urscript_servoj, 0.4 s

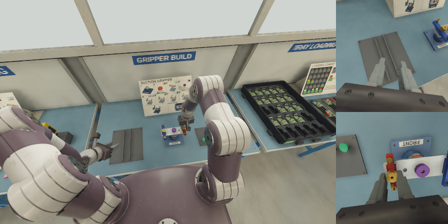R joints 0 32 39 88 0 20 -4, 438 -188 133, 1 0 -100, -6 100 0, 25. L joints 42 12 51 122 -66 -43 173, 342 256 200, 58 -31 -75, -48 -88 -1, 32. Torso joints 901. Base. Camera 16 -10 889, 60 -9 -80, -15 -99 0
servoj([0.0013, 0.5534, 0.6869, 1.5420, 0.0042, 0.3431, -0.0680]) # right
rq_move(188) # right
servoj([0.7392, 0.2084, 0.8917, 2.1230, -1.1498, -0.7554, 3.0175]) # left
rq_move(168) # left
set_torso([0.901])
set_base([0.000, 0.000, 0.0000])

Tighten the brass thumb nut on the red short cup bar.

servoj([0.0039, 0.5541, 0.6827, 1.5479, 0.0164, 0.3388, 0.8238]) # right
rq_move(254) # right
set_base([0.000, 0.000, -0.0001])
